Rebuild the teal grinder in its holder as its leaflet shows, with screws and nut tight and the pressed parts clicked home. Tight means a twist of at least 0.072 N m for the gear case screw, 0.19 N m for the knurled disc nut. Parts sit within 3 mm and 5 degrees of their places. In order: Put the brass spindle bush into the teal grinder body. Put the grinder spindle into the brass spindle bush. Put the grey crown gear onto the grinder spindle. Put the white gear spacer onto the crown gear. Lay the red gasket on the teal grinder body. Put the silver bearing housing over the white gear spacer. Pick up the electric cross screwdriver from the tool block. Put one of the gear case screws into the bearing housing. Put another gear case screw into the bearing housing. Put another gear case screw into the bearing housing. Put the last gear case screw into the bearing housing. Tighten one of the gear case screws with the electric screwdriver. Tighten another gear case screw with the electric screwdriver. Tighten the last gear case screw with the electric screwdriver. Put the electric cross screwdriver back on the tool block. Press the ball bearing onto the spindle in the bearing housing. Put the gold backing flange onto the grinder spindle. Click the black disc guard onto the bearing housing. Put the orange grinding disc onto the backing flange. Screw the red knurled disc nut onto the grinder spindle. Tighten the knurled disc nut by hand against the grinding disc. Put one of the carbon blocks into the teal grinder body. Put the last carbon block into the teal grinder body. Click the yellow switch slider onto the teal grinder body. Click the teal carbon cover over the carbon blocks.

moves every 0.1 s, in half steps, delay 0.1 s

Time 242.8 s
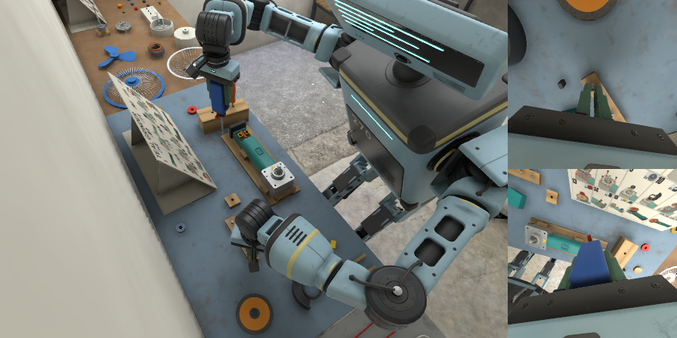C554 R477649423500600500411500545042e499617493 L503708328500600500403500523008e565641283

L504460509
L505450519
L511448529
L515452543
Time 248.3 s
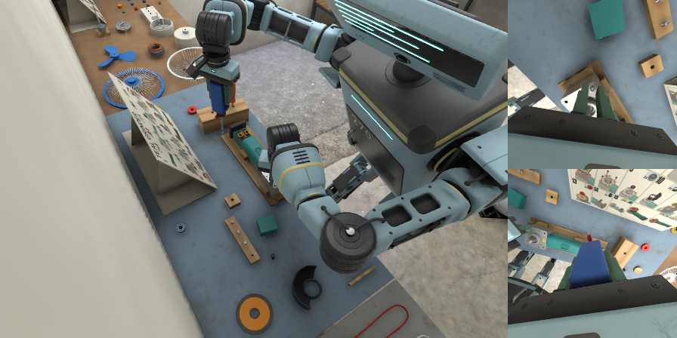C554 R477649423500600500411500545042e499617493 L521696380500600500403500523015e547638308

L501492498
L499486497
L498480492499500502504
L492474482
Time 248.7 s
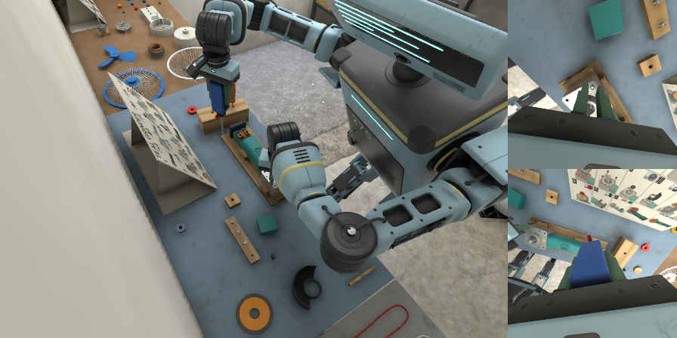C554 R477649423500600500411500545042e499617493 L520694380500600500403500523015e547637307

L487472470
L479476452
L472482439
L467492429
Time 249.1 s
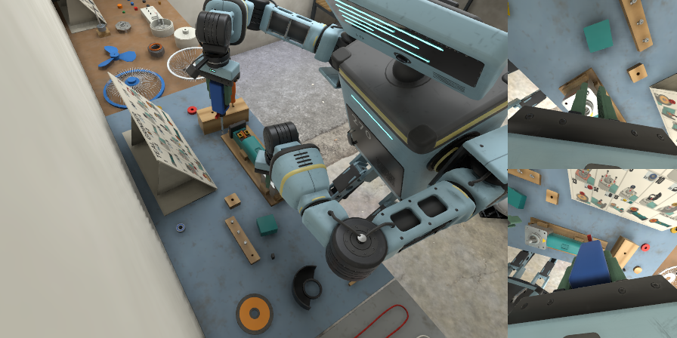C554 R477649423500600500411500545042e499617493 L517689371499600500403499523019e549633303

L464504425
L463512422
L463518422
L462526424
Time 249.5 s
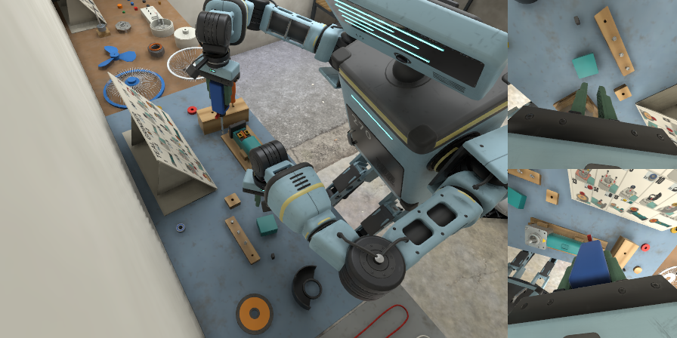C554 R477649423500600500411500545042e499617493 L510689357499600500403499523019e555633294

L460532427500500500504
L464536438
L468538450500500500497
L477540464
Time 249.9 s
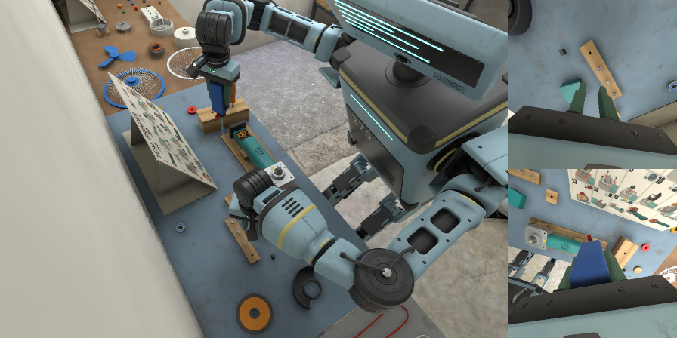C554 R477649423500600500411500545042e499617493 L501697341500600500403500523022e558636289

L484538475
L492530489
L497522498
L499512502
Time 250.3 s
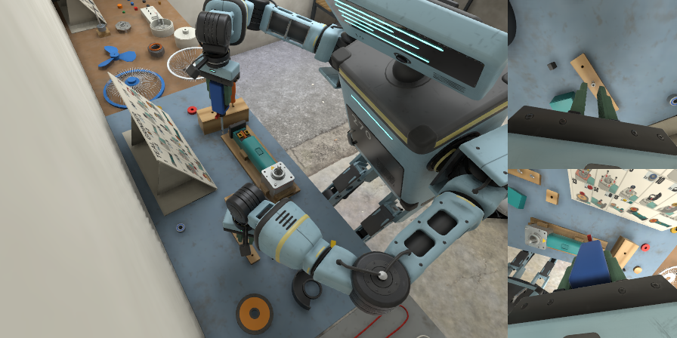C554 R477649423500600500411500545042e499617493 L498704336500600500403500523020e559640289

L502508501
hold
hold
hold
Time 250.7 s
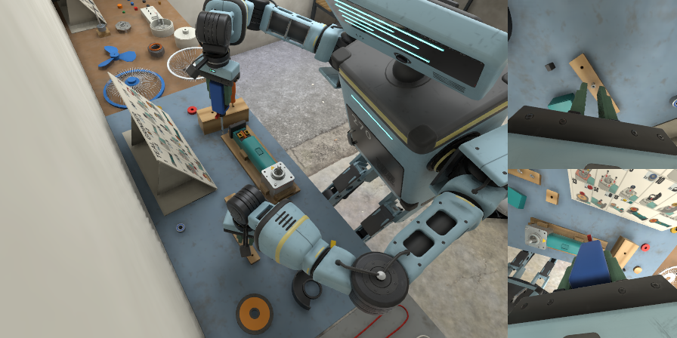C554 R477649423500600500411500545042e499617493 L498706336500600500403500523020e559641290

L500502500
L497504501
L497508501
L499512502
L499514502
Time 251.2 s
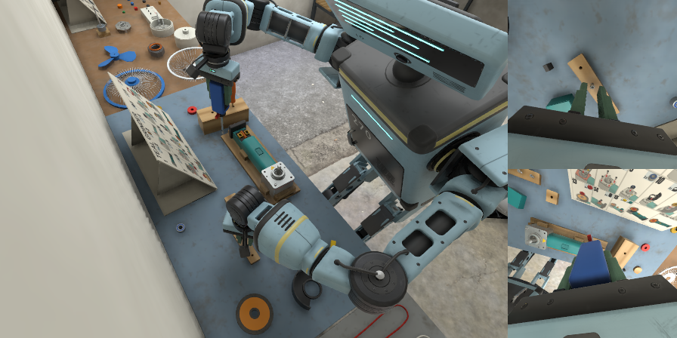C554 R477649423500600500411500545042e499617493 L498707336500600500403500523020e559642290

L499514502
L500510500
L500508500
hold
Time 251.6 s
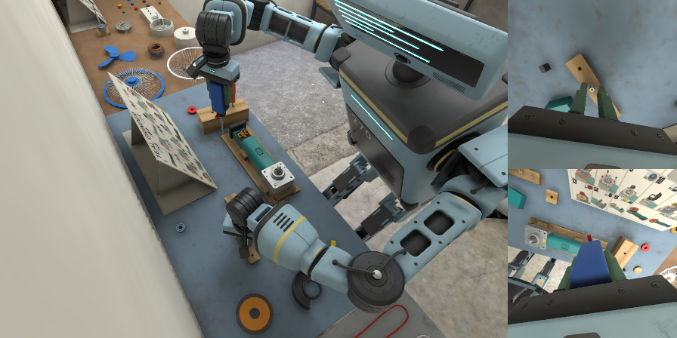C554 R477649423500600500411500545042e499617493 L498710337500600500403500523020e559643291

hold
hold
L500500500500500500496
hold
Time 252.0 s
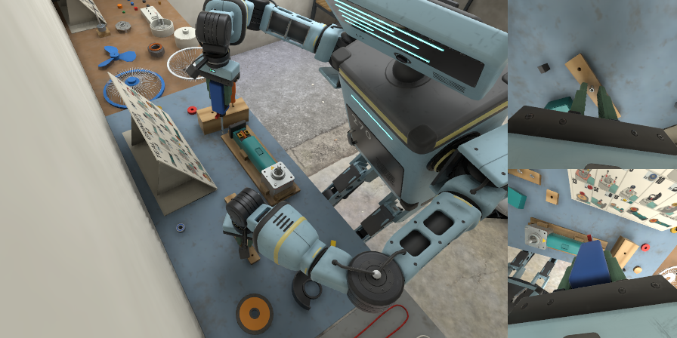C554 R477649423500600500411500545042e499617493 L498710337500600500403500523019e558643291

L500500500500500500496
hold
L500500500500500500497
hold
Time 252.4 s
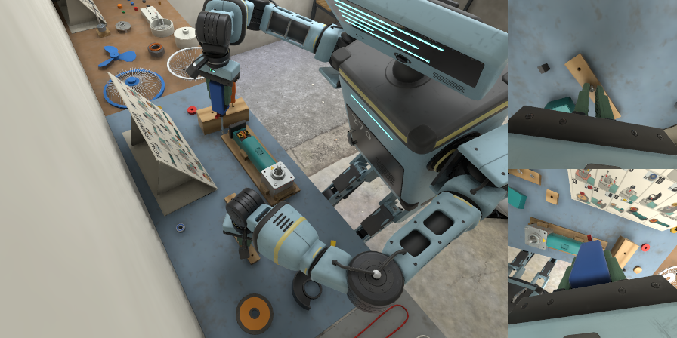C554 R477649423500600500411500545042e499617493 L498710337500600500403500523009e558643291

L502500501500500500497
hold
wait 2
L500496500
L501492498
